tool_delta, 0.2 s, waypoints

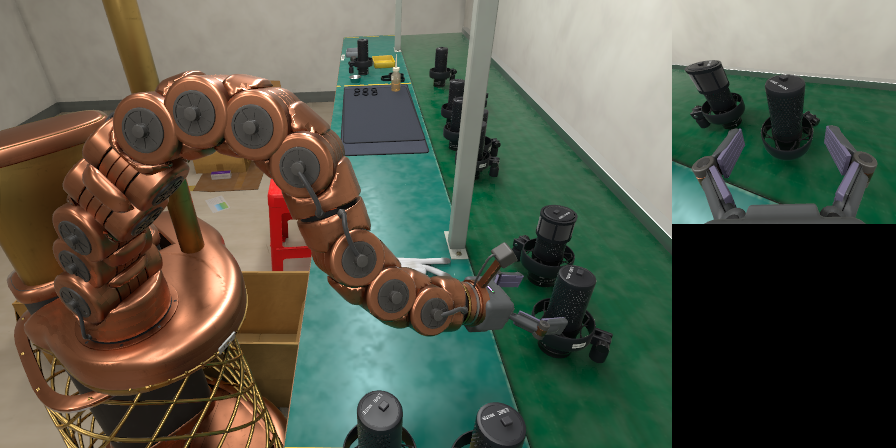R 299 514 514, 92 28 26, 27 1 -96, 96. Camera 1387, -3 56 83, 100 5 0

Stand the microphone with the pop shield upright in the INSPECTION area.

R502479491504501499500
